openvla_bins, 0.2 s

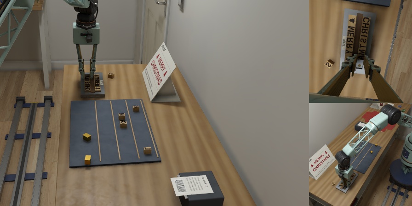R -328 -146 1727, -8 86 50, -98 2 -19, 24. Base. Camera 820, 7 -86 -51

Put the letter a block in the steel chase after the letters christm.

128 127 128 128 128 128 57 128 128 128
